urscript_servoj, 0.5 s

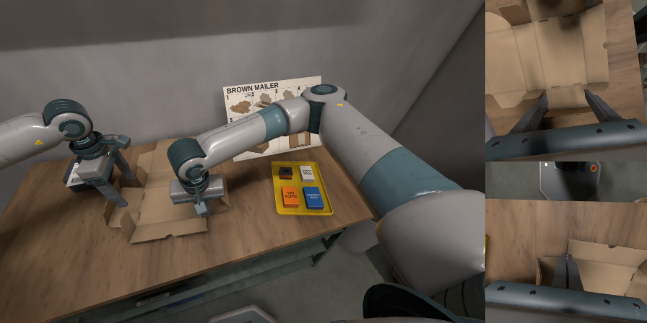R joints 85 14 -97 119 77 -87 111, 453 20 917, 8 -1 -100, 7 100 0, 2. L joints 80 49 -80 114 -96 93 -30, 563 247 970, 3 -2 -100, -100 7 -3, 93. Torso joints 735. Base. Head -14 46. Camera 134 -18 1461, 67 -17 -72, -24 -97 0
servoj([1.4843, 0.2376, -1.6931, 2.0832, 1.3509, -1.5208, 1.9317]) # right
rq_move(250) # right
servoj([1.4032, 0.8476, -1.3978, 1.9812, -1.6783, 1.6225, -0.5263]) # left
rq_move(69) # left
set_torso([0.735])
set_base([0.000, 0.000, 0.0000])
set_head([-0.2430, 0.8026])

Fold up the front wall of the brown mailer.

servoj([1.4180, 0.2587, -1.5998, 1.7067, 1.7516, -1.5424, 1.5160]) # right
rq_move(255) # right
servoj([1.4020, 0.8482, -1.3979, 1.9823, -1.6807, 1.6204, -0.5270]) # left
set_head([-0.2444, 0.8007])
